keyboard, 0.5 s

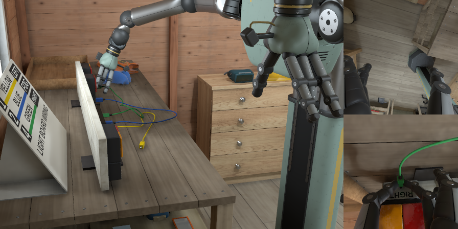R -319 485 1738, -43 89 -16, 31 -2 -95, 7, tips 0 -13 144, 23 78 145, 0 12 146, -23 84 143. L 196 216 682, 0 100 0, -40 0 92, 126, tips 0 76 145, 23 -101 130, 0 -74 147, -23 -101 130. Base. Camera 541, 0 34 94, 100 -1 0

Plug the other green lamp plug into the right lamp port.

R> a5 s2 x7
